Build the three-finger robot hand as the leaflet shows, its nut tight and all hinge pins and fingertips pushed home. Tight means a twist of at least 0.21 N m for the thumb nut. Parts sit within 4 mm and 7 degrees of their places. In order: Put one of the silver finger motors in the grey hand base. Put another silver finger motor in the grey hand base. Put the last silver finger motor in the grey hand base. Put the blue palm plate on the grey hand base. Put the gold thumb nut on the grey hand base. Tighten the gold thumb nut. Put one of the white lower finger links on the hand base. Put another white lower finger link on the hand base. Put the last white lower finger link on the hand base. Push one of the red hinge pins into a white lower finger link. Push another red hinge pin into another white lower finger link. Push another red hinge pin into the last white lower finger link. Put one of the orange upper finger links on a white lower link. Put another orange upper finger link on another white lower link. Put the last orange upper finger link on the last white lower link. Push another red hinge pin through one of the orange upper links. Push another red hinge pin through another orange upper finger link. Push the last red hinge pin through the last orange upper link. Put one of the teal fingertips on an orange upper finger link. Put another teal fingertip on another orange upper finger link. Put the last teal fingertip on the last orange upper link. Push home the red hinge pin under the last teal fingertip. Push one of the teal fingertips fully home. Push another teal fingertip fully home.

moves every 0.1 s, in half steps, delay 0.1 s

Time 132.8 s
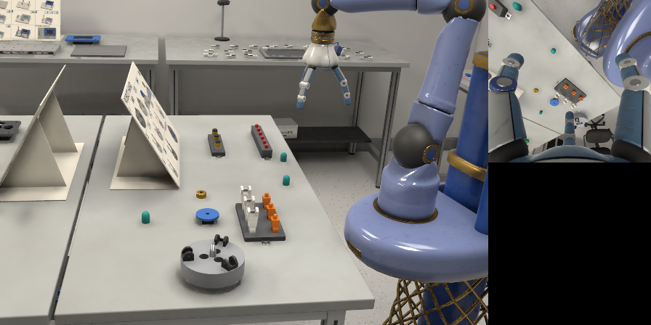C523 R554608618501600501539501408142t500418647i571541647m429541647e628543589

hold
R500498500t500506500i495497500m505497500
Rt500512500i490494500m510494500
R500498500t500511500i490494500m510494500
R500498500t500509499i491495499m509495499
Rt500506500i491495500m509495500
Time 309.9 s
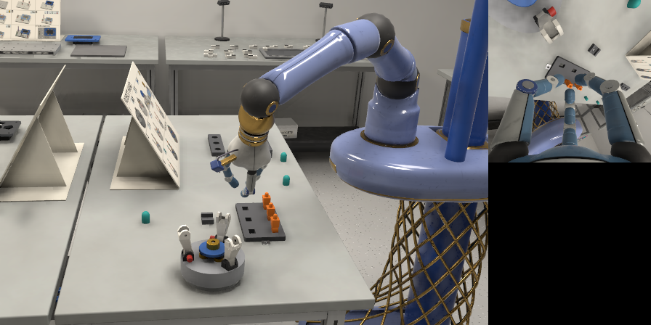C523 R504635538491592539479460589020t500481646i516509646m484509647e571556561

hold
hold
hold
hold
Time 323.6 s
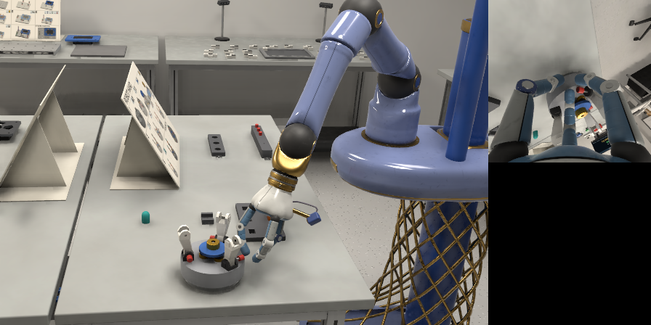C523 R512661507470591473432459439020t500482646i516509646m485509646e566548571

R495500487
R488500488
R486500488
R488500488
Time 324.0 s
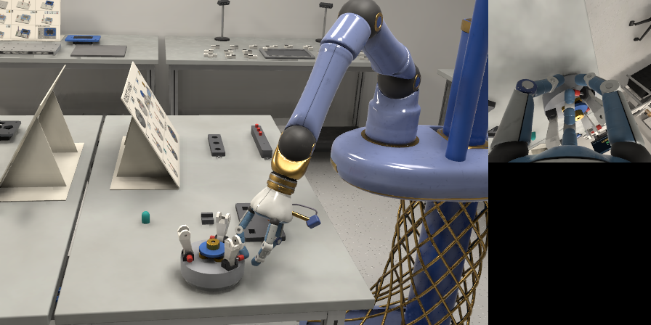C523 R510661504470592473432460439020t500482646i516509646m485509646e564550570

R489500490t500500501
R491498493
R493498497m499500501
hold
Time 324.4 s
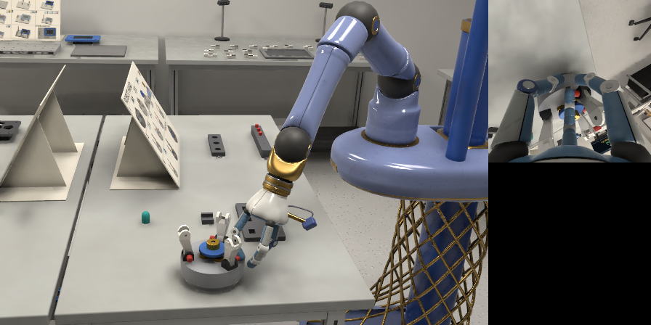C523 R509661502470592473432460439019t500482647i516509646m485508646e563551570

Rm499501501
R499500498m499502501
hold
Rm499503501
hold
R501498502t500498499i502501500m497505501
R509490515t500492500i507504501m491509501
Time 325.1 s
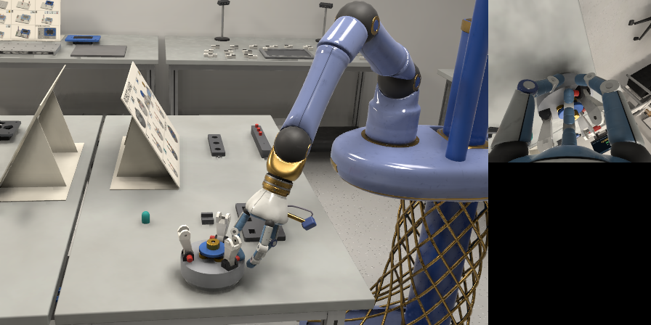C523 R509661502470592473432460439019t500482647i516509646m485507646e563551570

R519482531499502498500t500490500i508505501m488511501
R529478552499510494500i507504500m492505500
R533480571500520488500t500497500m497500500
R537482592501530483500
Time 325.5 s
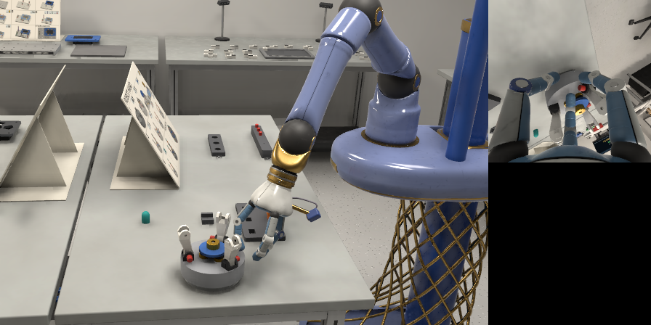C523 R513658510471592473428461443040t500472647i523513647m475516647e567543575

R539482612502542476500
R538482622501548474500
R535482628502552473500m501499499
R529482630505552474500
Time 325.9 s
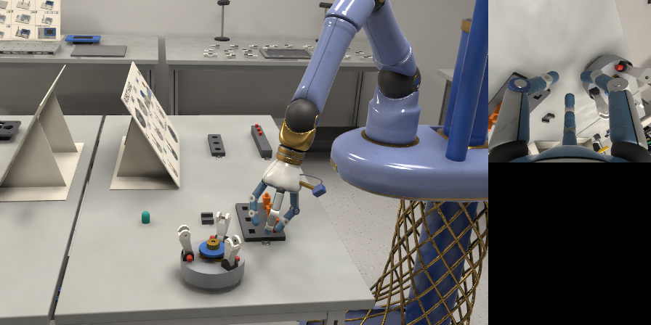C523 R520654534479596480409473467040t500472647i524514646m475514647e569531587

R522484629506552475500
R514488632509554476500
R503492633509554476500
R492500626510552478500
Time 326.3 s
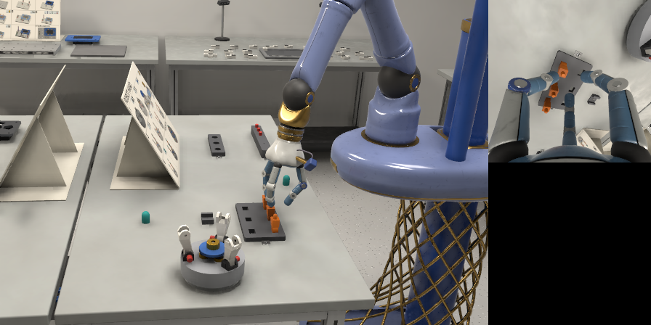C523 R524651561490599490401490504040t500472647i524514646m476514646e570525600

R483508615510548482500
R478522592509538488500
R478536572507526491500
R485548544504514495500
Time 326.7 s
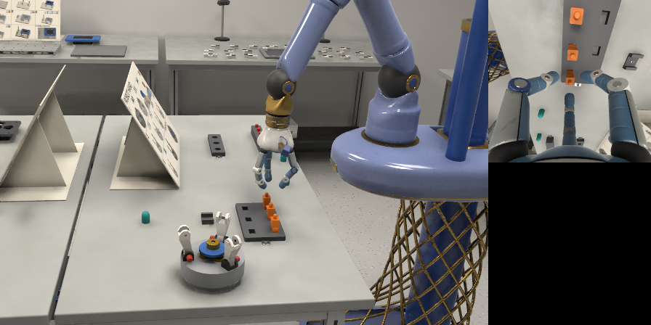C523 R520654584499600497406500533040t500472647i524514646m476514646e564527605

R493550523503506498500
R498546508
R501538502
R500522500
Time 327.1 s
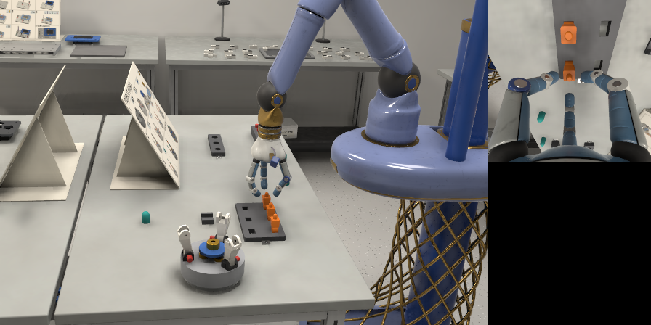C523 R519664588501600499407501538040t500472647i524514646m476514646e557532603

R500510500
hold
hold
R502500499
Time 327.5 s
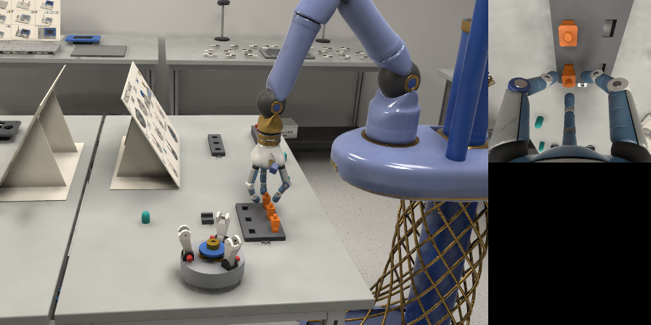C523 R519667588500600499407501538040t500472647i524514646m476514646e556533602

hold
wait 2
Rt500506500i495498500m504498500
Rt500512500i490495500m509495500
Rt500512500i490494500m510495500
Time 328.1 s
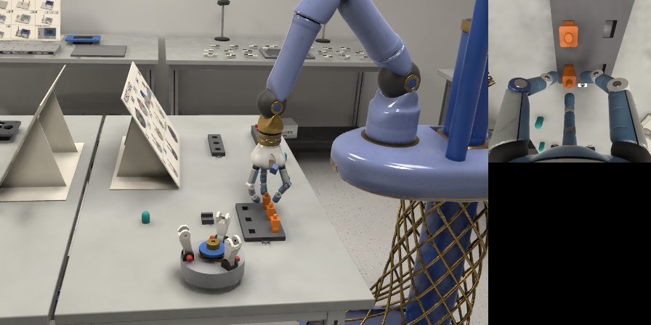C523 R519667588500600499407501537035t500475647i523513647m478513646e556533602

Rt500506500i496497500m506497500
Rt500501500m504498500
Rt500504498i496497498m502499499
Rt500507497i491494496m506497497
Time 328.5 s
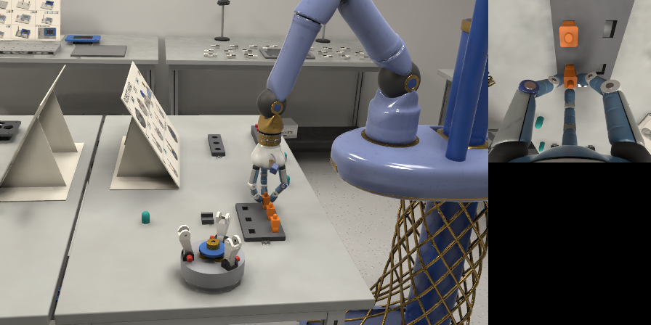C523 R519667588500600499407501537021t500482647i517510647m485509646e556533602

Rt500510495i487492493m509495494
Ri489492494m508495496
Rt500509496i490491494
R498490501m502498499
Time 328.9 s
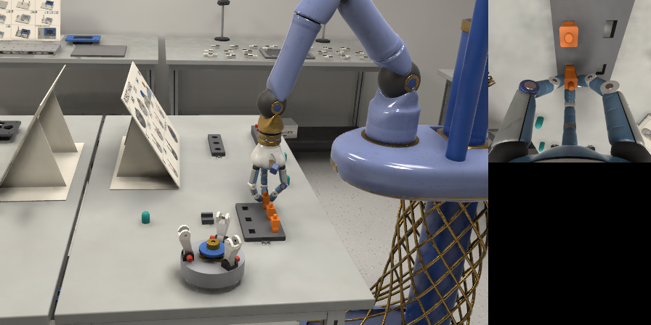C523 R519667588500600499407501537013t500485646i515511646m492505643e556533602

R498474501i490490494m502499499
R499454498
R499438491501502502500t500506498i494492497m499501501
R493422474500508504500t500507497i494491496m499501500
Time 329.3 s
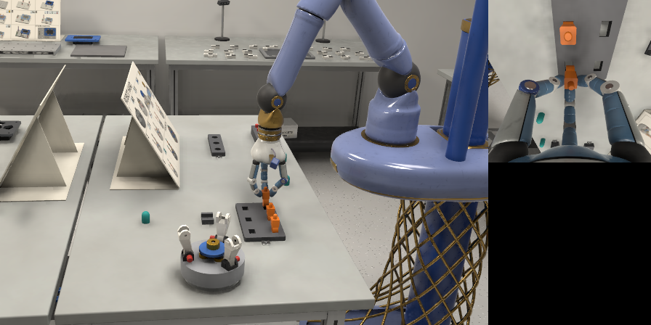C523 R519660588500600499407500538012t500484646i515511646m492505643e562528604

R485412451501514509500t500508497i493490496m501500500
R475408427502518511500t500509496i491489494m503498498
R465414407503520512500
R461426395501522513500
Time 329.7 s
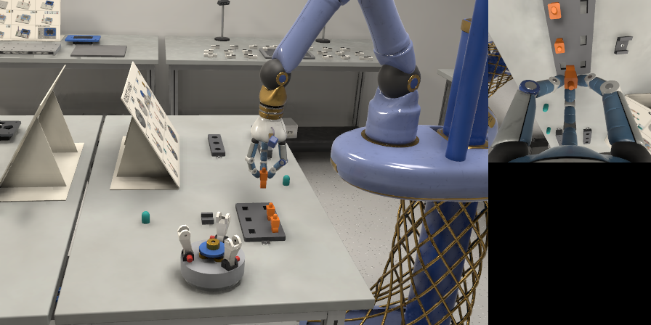C523 R515642577493600500412494547013t500484647i515511646m492505643e573523600

R461440388501522513500
R461452384499522514500i491488494m502499499
R459464380499522514500
R458476383498520515500
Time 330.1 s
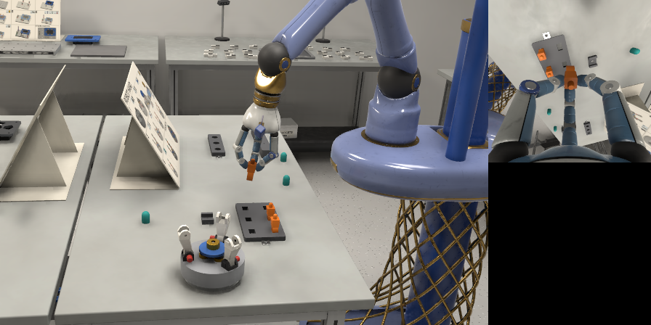C523 R506630554484599502421486560012t500484647i515511646m493505642e574527589

R458490387498518515500
R463506399497514511500
R467520417498510508500
R476528444497506507500
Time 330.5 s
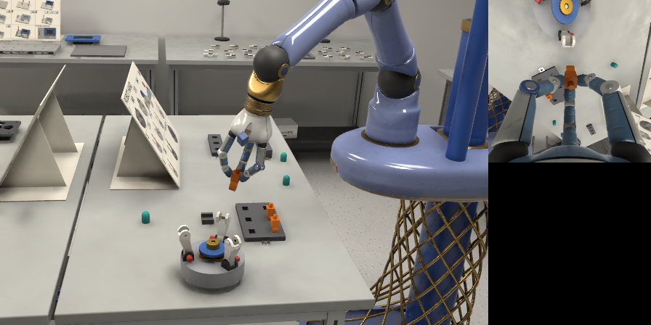C523 R498628532477597504431480569012t500484647i515510646m493504642e571539575

R488532472i492488494m502500499
R497528490
R500516500
hold
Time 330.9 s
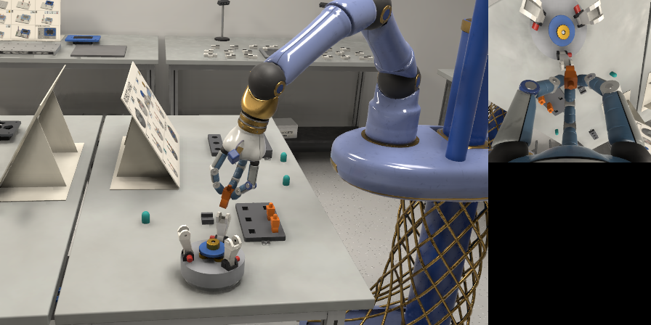C523 R496634526475597504433480571012t500484647i515510646m493505642e569543572

R501502502
hold
hold
hold
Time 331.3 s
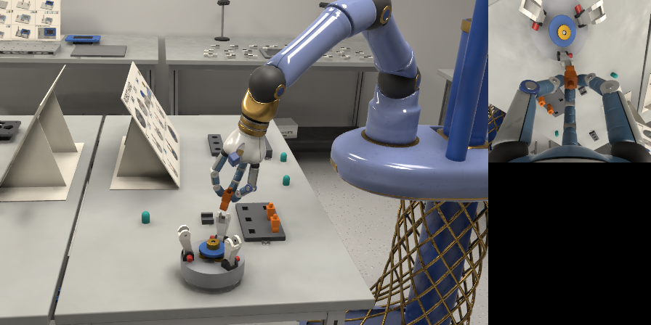C523 R496634526474597503432480571012t500484647i515510646m493505642e569543572

Ri492487494m501501500
hold
R500502500501500502500
R500508500501502509500
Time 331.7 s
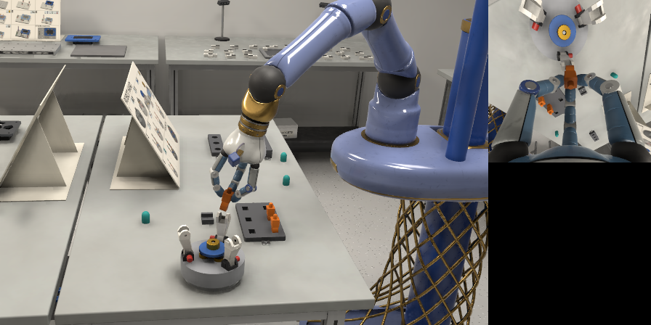C523 R496635526474597504433479571013t500484647i516510646m493506643e570543572

R503512501501502509500
R503510501
R501506502
hold
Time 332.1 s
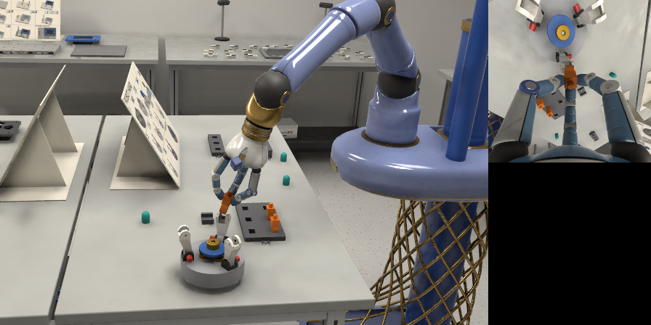C523 R496637526470595504434476571013t500484647i516510646m493506643e571543571

R504500500m500499500
R503500498499500498500
R500502500499500494500
R497502502496500489500i491489494m502498499
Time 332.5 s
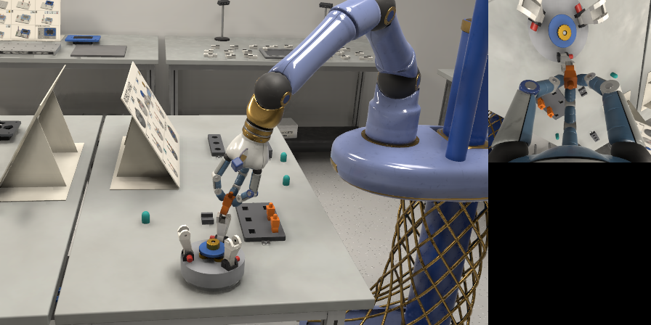C523 R497637526472596504434478571013t500484647i516510646m493505643e571544571

R492500502495500484500
R489500502493500481500i492488494m501499499
R489504504492500479500
R491504505493500481500
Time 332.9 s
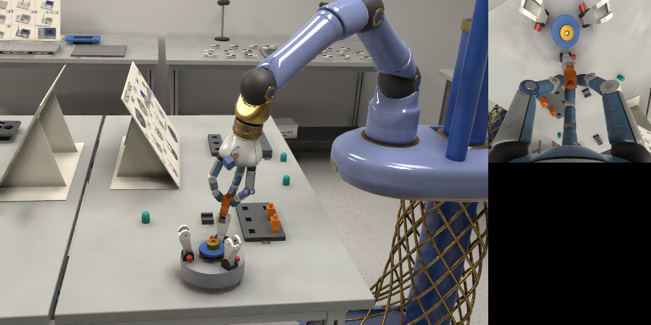C523 R495638526484599500432489572012t500484647i516510646m493505642e564546574

R495504503496500486500
hold
hold
hold
